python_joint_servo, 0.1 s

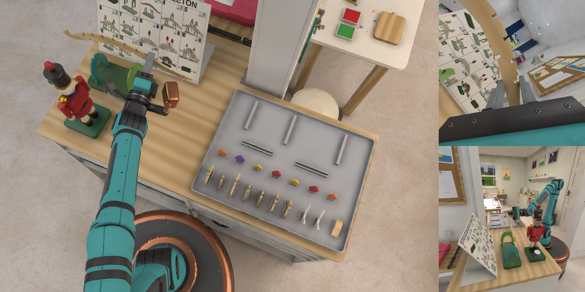R joints -29 -16 135 32 -35 80, 611 233 261, 98 20 3, 3 -30 95, 30. Base. Camera 136 -189 1146, 32 13 -94, 39 -92 1
arm.servo_j([-0.513, -0.282, 2.361, 0.552, -0.613, 1.397])
arm.gripper.move(0.030)
base.move(0.000, 0.000, 0.000)

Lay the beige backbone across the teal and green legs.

arm.servo_j([-0.575, -0.236, 2.367, 0.554, -0.710, 1.399])
arm.gripper.move(0.000)
